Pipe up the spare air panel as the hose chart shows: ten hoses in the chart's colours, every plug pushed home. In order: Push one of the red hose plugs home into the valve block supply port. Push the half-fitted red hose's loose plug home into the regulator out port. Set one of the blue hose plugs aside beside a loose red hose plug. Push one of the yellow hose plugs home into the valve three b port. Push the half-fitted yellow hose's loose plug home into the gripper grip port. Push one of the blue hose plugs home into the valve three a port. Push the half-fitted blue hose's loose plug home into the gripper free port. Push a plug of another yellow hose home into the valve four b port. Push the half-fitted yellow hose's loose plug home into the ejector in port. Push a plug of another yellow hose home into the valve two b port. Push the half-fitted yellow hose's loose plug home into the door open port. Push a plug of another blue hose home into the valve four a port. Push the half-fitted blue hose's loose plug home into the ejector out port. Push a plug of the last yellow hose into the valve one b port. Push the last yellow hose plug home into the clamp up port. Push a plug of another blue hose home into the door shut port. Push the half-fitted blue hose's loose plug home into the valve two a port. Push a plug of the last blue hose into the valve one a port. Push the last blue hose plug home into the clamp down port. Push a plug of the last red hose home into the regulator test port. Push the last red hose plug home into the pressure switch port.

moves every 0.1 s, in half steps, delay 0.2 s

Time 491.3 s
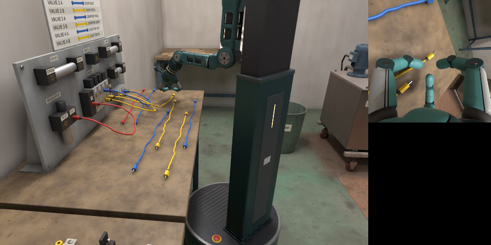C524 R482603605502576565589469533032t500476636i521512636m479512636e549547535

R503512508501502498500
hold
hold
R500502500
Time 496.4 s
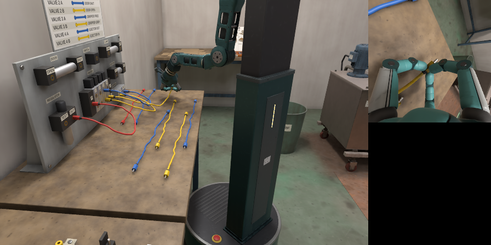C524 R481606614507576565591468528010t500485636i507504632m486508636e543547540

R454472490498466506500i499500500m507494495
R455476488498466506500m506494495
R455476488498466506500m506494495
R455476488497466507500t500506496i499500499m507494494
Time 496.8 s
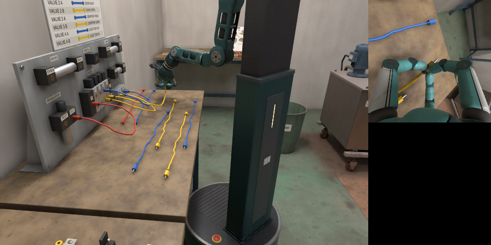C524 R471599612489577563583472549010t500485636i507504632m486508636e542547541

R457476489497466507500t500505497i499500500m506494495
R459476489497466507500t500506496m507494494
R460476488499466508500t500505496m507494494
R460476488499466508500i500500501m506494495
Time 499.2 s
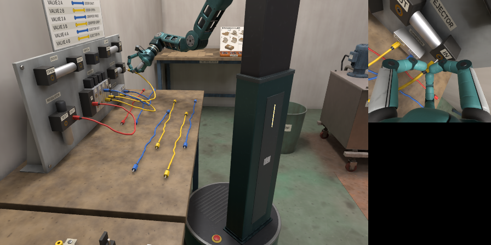C524 R426574595420560495482485597010t500485636i507504632m486508636e516533569

Rm506494495
Rt500505497m506494495
Rm506494495
Rm506494495
Rm506494495
Rm506494495
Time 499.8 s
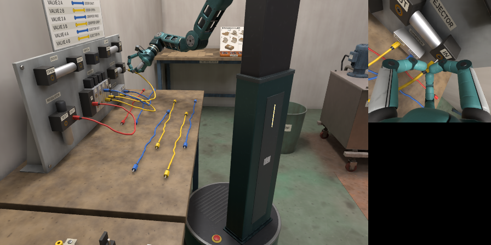C524 R426574595420560495482485597010t500485636i507504632m486508636e516533568

Ri500501501m506494495
Rm506494495
Rm506494495
Rm506494495
R500500500501500498500m506494495
R497496501498500488500m506494495
R496494500497500481500m506494495
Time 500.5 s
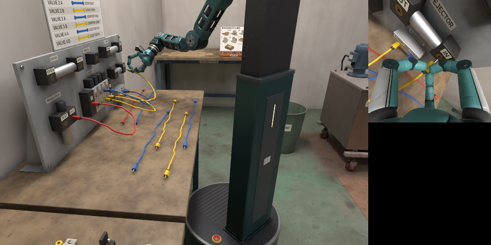C524 R426574595420560495482485597010t500485636i507504632m486508636e516533568

R491496501497500486500m506494495
R490500502m506494495
R493500501m506494495
R496500500m506494495
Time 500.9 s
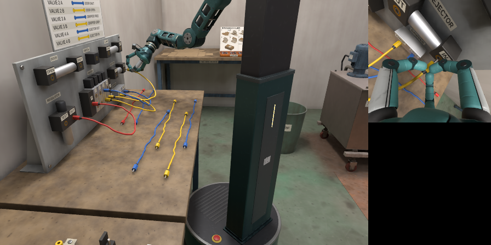C524 R425574595426567494481488597010t500485636i507504632m486508636e512530570

Rm506494495
Rm506494494
Rm506494494
Rm506494495
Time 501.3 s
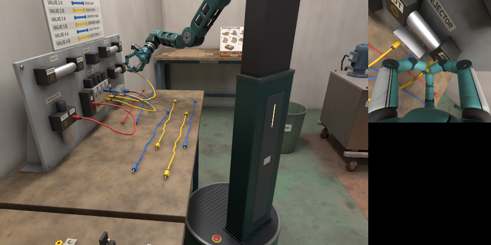C524 R424574595426567494481488597010t500485636i507504632m486508636e511529571

Rm506494495
Rm506494495
Rm506494495
Rm506494495
Rm506494495
Rm506494495
Ri500501500m506494495
Rm506494495
Rm506494495
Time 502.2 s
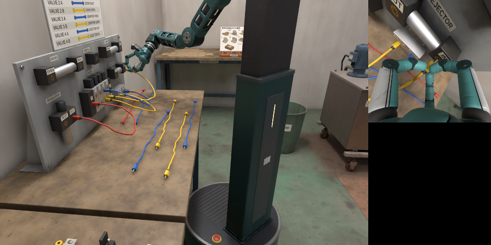C524 R424574595426567494481488597010t500485636i507504632m486508636e511529571

R497502501m506494495
R496504500m506494495
Rm506494495
R500500500m506494495
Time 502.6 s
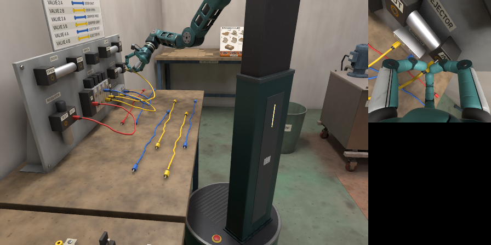C524 R424574595426567494481488597010t500485636i507504632m486508636e511529571

Rm506494495
Rm506494495
Rm506494495
Rm506494495
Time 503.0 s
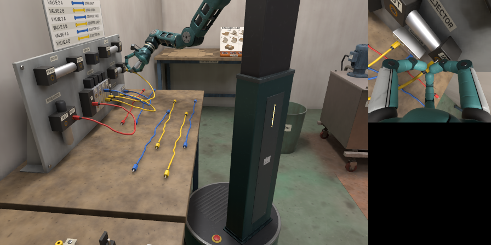C524 R424574596426567494481488597010t500485636i507504632m486508636e511529571

Rm506494495
Rm506494495
Rm506494495
R500502500m506494495
R498504499m506494495
Rm506494495
Rm506494495
R500500500m506494495
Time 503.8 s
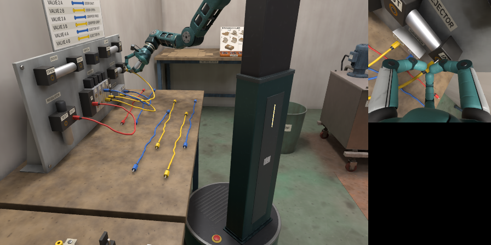C524 R423575595426567494481488597010t500485636i507504631m486508636e511529571

Rm506494495
Rm506494495
Rm506494495
Rm506494495
Rm506494495
Rm506494495
R498500499m506494495
R497498501501500503500i500501502m506494495
R497494501502502505500i500501502m506494495
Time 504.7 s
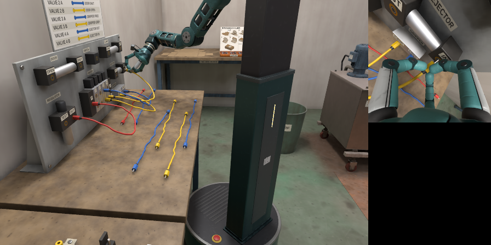C524 R424575595426567494481488597010t500485636i507504631m486508636e511529571

R498492504501504509500m506494494
R498488506500502511500t500505496i499500500m507493494
R498488506502502512500t500506495i498500499m508493493
R496488505502504512500t500507495i497498497m509493493
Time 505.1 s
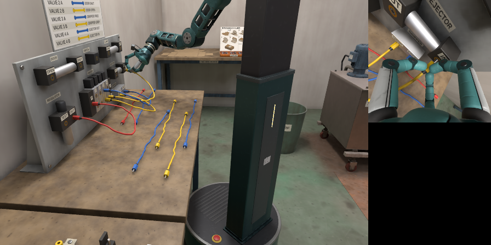C524 R423574596424565495483487598010t500485636i507504632m486508636e512530570

R497490503501502509500t500508494i497498497m509492493
Rm509492493
Rt500508495i499499500m509492493
Ri500500501m508492494
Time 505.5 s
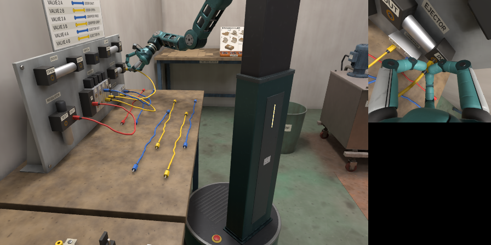C524 R423572596420559497485485598008t500484636i505503630m486508635e514532569

Rm508492494
Rm508492493
Rm509492493
Rm509492493
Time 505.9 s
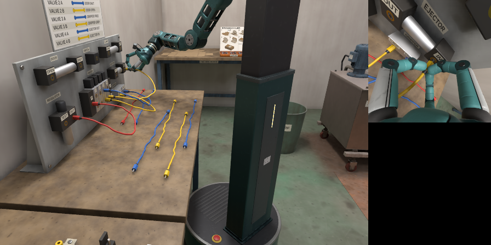C524 R423572596419559497485485598008t500484636i505503630m486508635e514532569

Rm509492493
R495498502501502503500m508492493
Rm508492493
R495498502500502504500m508492494
Rt500507495m508492494
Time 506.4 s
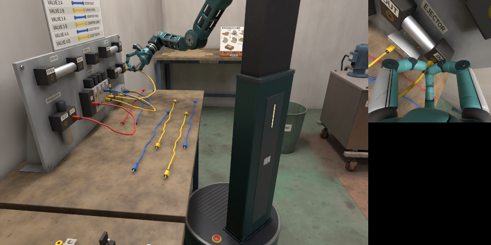C524 R423572596419558497486485598008t500484636i505503630m486508635e514532569

Rm508493494
R495498502502500501500i501500501m508493494
R493496501m508493494
R490496502m508493494
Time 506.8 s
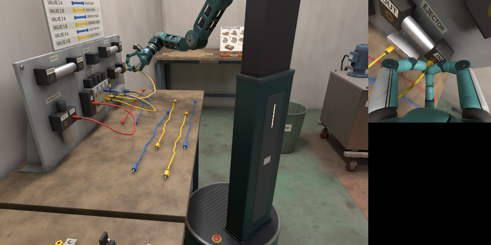C524 R423572596418557498487485598008t500484636i505503630m486508636e515532569

Rm508493494
R488496504i499500500m508493494
Ri499500499m508493494
R488496504m508493494
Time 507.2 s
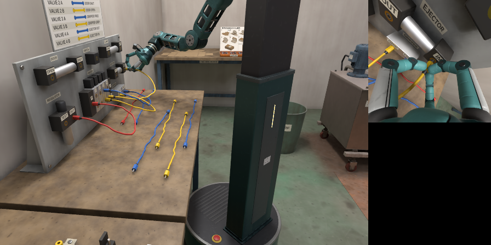C524 R423572596418558498486484598009t500484636i505503631m486508635e515532569

R490498502m508492494
Ri500500501m508492493
Rm508492494
Rm508493494
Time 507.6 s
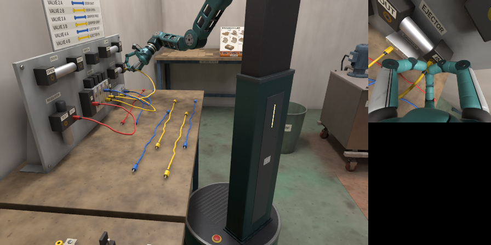C524 R422572596418558498486484598008t500484636i505503630m486508636e514532569

Ri500500499m508493494
Rm508492494
Rm508492494
Rm508493494
Rm508493494
Rt500504497m504496497
R497498503t500500501m501500500
R497498501t500499500i501501500m499500500
R497500501t500498500i502501500m498501500
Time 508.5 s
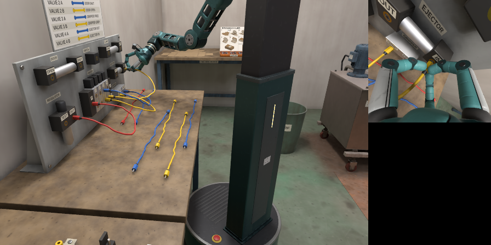C524 R422572596418558498486484598009t500484636i505503630m486508635e514532569

Rt500498499i502501500
R502500501
Ri504502502
Ri506503503
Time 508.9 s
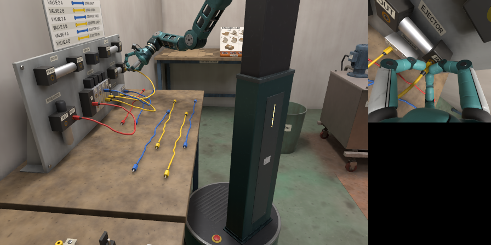C524 R422572596418557498486484598012t500482636i507504630m485509636e514532569

Rt500500501i507504505m500500501
hold
Ri504502504
hold
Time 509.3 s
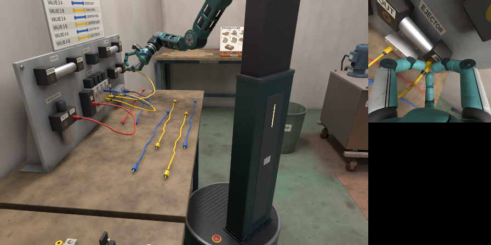C524 R422571597418557498487484598018t500482636i512507634m484509636e514532569

R503500499
hold
R507500499500500504500
R512502498502500512500
R513506499504500517500
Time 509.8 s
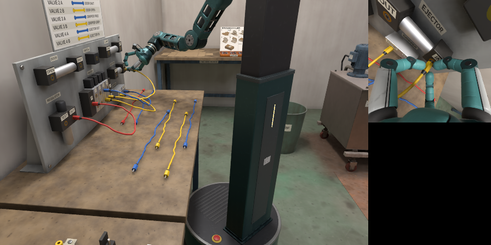C524 R422571596418557498487484598020t500482637i515509636m484509637e514532569

R513506499503500519500
R510506498503500514500
R505506498501500507500
hold
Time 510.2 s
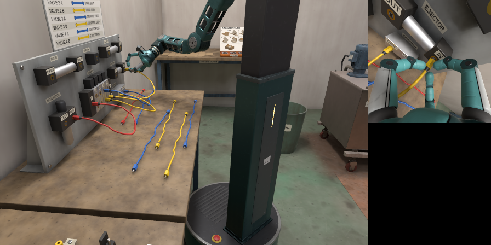C524 R425572596412548499488481597020t500482637i515509637m484509637e519535566

hold
hold
Rt500503500i498499500m502499500
Rt500502499i498499499m502499499
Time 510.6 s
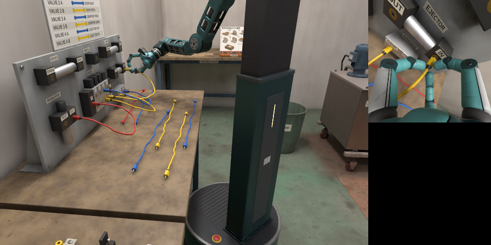C524 R425573596411545499489480597020t500482637i515509637m484509637e520536566

Rt500508495i490494493m510494493
Rt500504500i497498500m503498500
Rt500505498i493496496m507496496
R500500500t500510494i488493491m513493490
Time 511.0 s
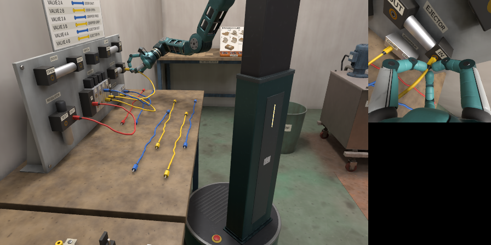C524 R425573596411545499489480597008t500487634i510506633m489506633e520536566

R500500500t500512492i486492488m515491488
Rt500510494i492495495m512493491
R497498501t500507496i496497498m510494494
R493498501t500504498i500500501m506497497
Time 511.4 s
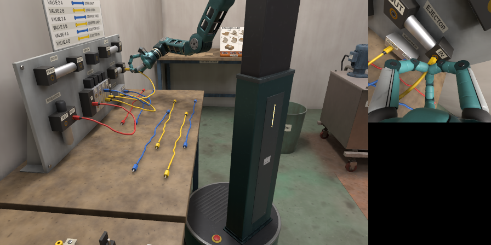C524 R426573596411545499489480597002t500489635i504502631m490506634e520536566

R488498502t500503499i501501502m505497498
R484496502m504498498
R477496503t500502500i502501503m503498499
R472498506i503502503m502499499
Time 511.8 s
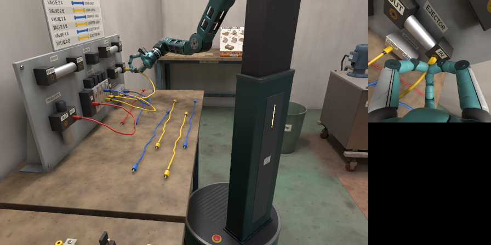C524 R426573596411545499489480597003t500488635i505503631m490506635e520536566

R470498505t500501500m502499500
R470498505i503502503
R469498507i502501502
R474498504t500502500i501501502m503498499
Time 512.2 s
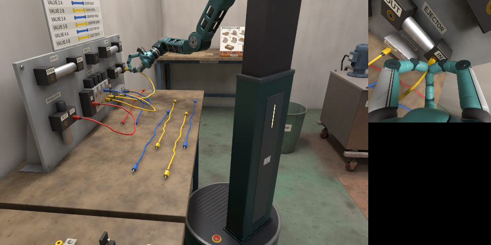C524 R424572596411546499489480597005t500488635i506504633m489506635e518534567

R476498505t500504499i499500501m505497498
R476496505
hold
R476494505
R475492507
R477492508m506497498
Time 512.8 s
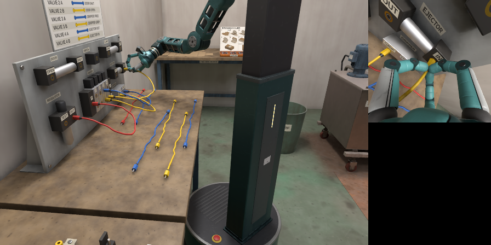C524 R423572596411546499489481597005t500487635i506504633m489507635e517534568

R478490506503500503500
R487492505
R494494504
R495496502t500503499i501501501m504497498
R495496502m504498499
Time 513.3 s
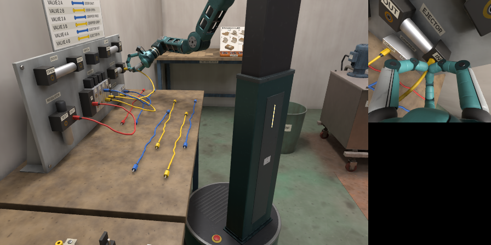C524 R423572596411546499488480597005t500487636i506503634m489507636e518534567

Rt500502499i502501501m503498499
R494496504i502501501m502499499
Rt500501499i502501501
R497496503t500499500i504502502m500500499
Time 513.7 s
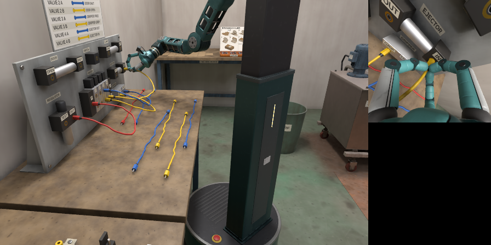C524 R423572596411545499489480597006t500487636i507504634m489507636e518534567

R501496503t500493501i509505502m495503500
R504500502t500489502i512507502m491505500
R507502499t500490500i510506501
R510502498
R512500496
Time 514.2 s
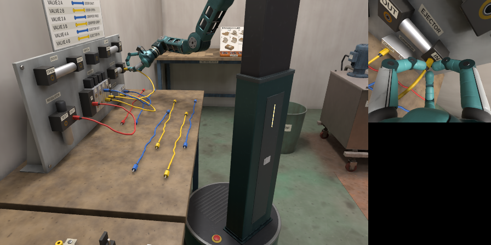C524 R423571597411545499489479597019t500481637i514508636m485509636e518535567

R514496497
R515492500
R523482503
R530474502
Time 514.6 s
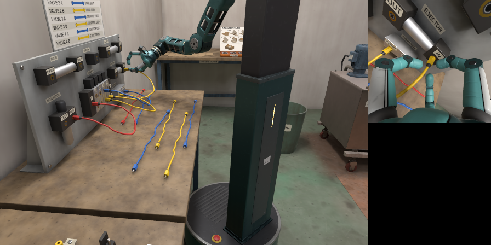C524 R426571596411545499489479597032t500475637i520512637m480512636e520536566

R533474488503494499500
R531482467505488498500
R526498442510482498500
R523512419514476497500
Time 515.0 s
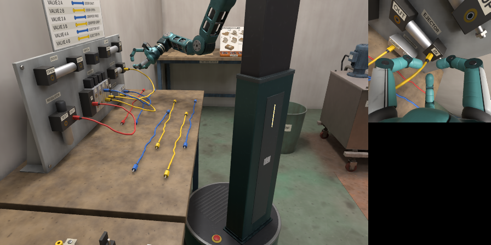C524 R432566596411545498487479597032t500475637i521512637m479512636e524538564

R522520405514470497500
R522522401514468497500
R521526398515468495500
R518528399513468495500
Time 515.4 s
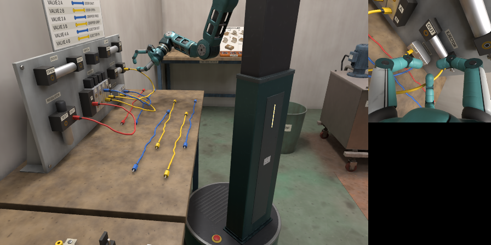C524 R438568579413548487470470591032t500475637i521512637m479512636e529542556

R518530399510466496500
R519532397510466496500
R520532400510466496500
R523534399510466496500
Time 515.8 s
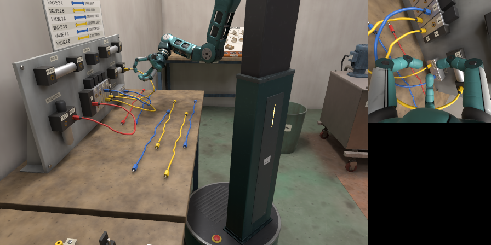C524 R442574556420553472449463577032t500475637i521512637m479512636e532545547

R524534402510464496500
R521536403509464493500
R518536404508464492500
R517536403507464494500
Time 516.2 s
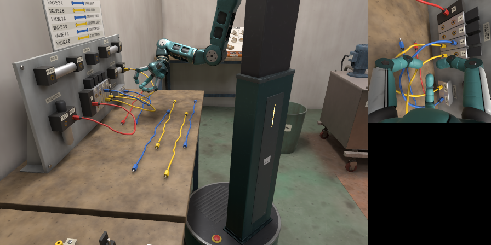C524 R448582534431558457430459558032t500475637i521512637m479512636e535546541

R519534402507464494500
R523536403507464494500
R527536403507462494500
R529534404507462494500
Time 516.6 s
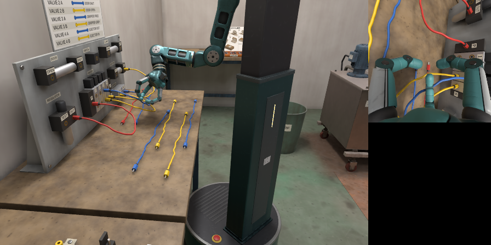C524 R452590512447564444415460534032t500475637i521512637m479512636e533546538

R533532405509464495500
R539534406509464495500
R541530413507464494500
R541528422506468496500
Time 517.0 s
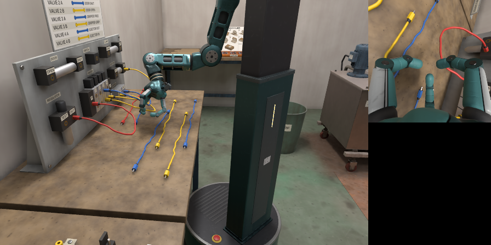C524 R460598490467569436408462507032t500475637i521512637m479512636e528545533

R538522434505472498500
R534518449505478498500
R523510466503484497500
R516506478503490499500
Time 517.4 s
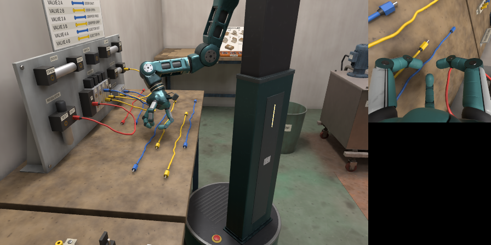C524 R469604473485574434408465482032t500475637i521512637m479512636e524543527

R506502490
hold
R502500501
hold
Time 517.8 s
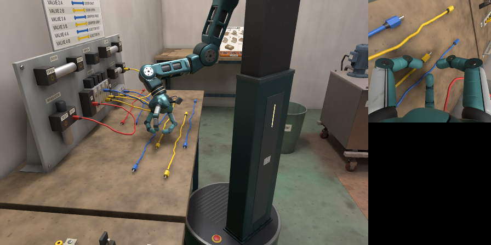C524 R473606467490575435410466474032t500475637i521512637m479512636e523542524

R500500500
R500506500
R500512500e496512498
R500514500e498518499
hold
